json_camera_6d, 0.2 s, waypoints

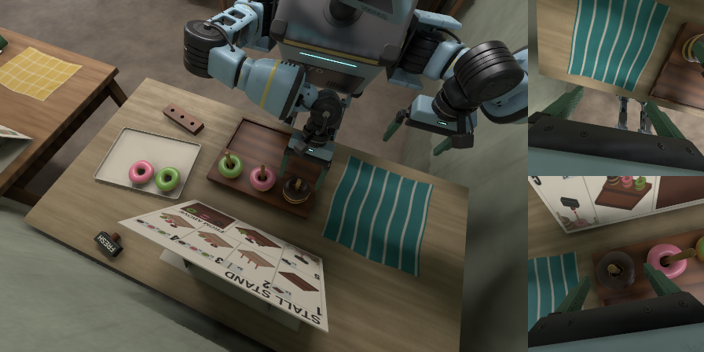R 101 7 664, -20 79 59, -92 -35 16, 94. L 361 -81 573, -1 42 91, -94 -31 14, 110. Base. Camera 1509, 0 -42 -91
{"right": {"position": [0.101, 0.007, 0.664], "rotation": [-0.333, 0.508, -0.794, -0.922, -0.351, 0.163], "gripper": 0.094}, "left": {"position": [0.361, -0.081, 0.573], "rotation": [-0.336, 0.853, -0.400, -0.942, -0.307, 0.138], "gripper": 0.110}, "base": [0.000, 0.000, 0.000]}

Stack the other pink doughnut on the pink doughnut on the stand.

{"right": {"position": [0.097, -0.023, 0.639], "rotation": [-0.341, 0.505, -0.793, -0.918, -0.360, 0.165], "gripper": 0.094}, "left": {"position": [0.361, -0.081, 0.573], "rotation": [-0.336, 0.853, -0.400, -0.942, -0.307, 0.138], "gripper": 0.110}, "base": [0.000, 0.000, 0.000]}
